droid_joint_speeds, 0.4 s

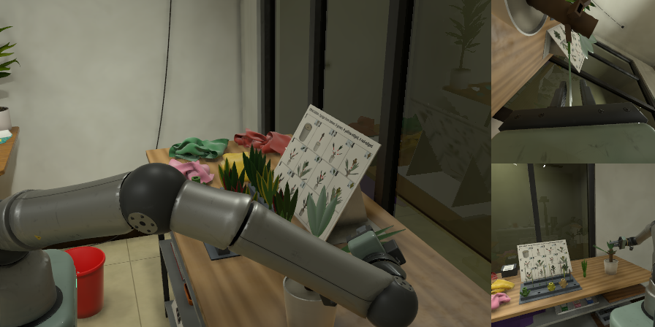R joints 47 64 25 61 59 87 -61, 676 -178 220, 36 93 -11, -45 28 85, 25. Torso joints 504. Base. Camera 230 -918 703, 26 89 -37, 96 -29 -2

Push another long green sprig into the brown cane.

[0.06, 0.03, -0.02, -0.10, -0.03, 0.11, 0.04, 0.77, 0.000, 0.000, 0.000, 0.000]
